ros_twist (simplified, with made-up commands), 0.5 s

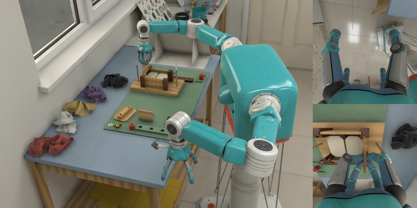R 495 -548 168, 3 7 -100, 38 -92 -5, 9, tips 0 -11 122, 11 0 122, 0 11 123, -11 0 122. L 384 397 217, 0 0 -100, 51 -86 0, 126, tips 0 73 123, 73 0 123, 0 -73 123, -73 0 123. Base. Camera 460 1419 1224, -1 -82 -57, -100 5 -6

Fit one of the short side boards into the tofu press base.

right_twist: {linear: {x: 0.001, y: 0.004, z: -0.011}, angular: {x: -0.05, y: 0.01, z: 0.00}}
right_gripper: {position: 0.000}
right_thumb: {thumb_x: 0.000, thumb_y: 0.000, thumb_z: 0.000}
right_index: {index_x: 0.000, index_y: 0.000, index_z: 0.000}
right_middle: {middle_x: 0.000, middle_y: 0.000, middle_z: 0.000}
right_ring: {ring_x: 0.000, ring_y: 0.000, ring_z: 0.000}
left_twist: {linear: {x: 0.000, y: 0.000, z: 0.000}, angular: {x: 0.00, y: 0.00, z: 0.00}}
left_gripper: {position: 0.126}
left_thumb: {thumb_x: 0.000, thumb_y: 0.000, thumb_z: 0.000}
left_index: {index_x: 0.000, index_y: 0.000, index_z: 0.000}
left_middle: {middle_x: 0.000, middle_y: 0.000, middle_z: 0.000}
left_ring: {ring_x: 0.000, ring_y: 0.000, ring_z: 0.000}
cmd_vel: {linear: {x: 0.000, y: 0.000}, angular: {z: 0.000}}
